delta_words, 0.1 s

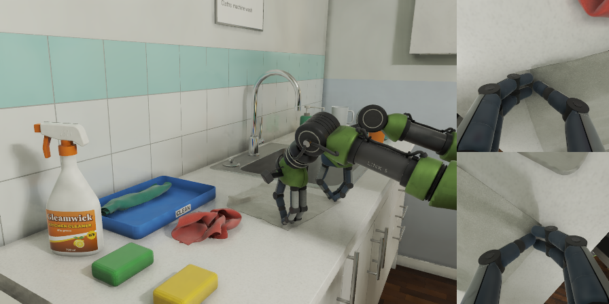R 295 358 968, -6 100 4, 100 6 -5, 0, tips 0 -5 142, 12 6 144, -12 6 144. L 142 358 814, -5 100 5, -45 -7 89, 0, tips 0 9 144, 12 -8 146, -12 -7 146. Base. Camera 381, 0 24 97, 100 -1 0

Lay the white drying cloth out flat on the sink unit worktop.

R right 0 open 4t500494504i500504502m500504502 L down 1 open 4t500503501i500498501m500497501 B500500500
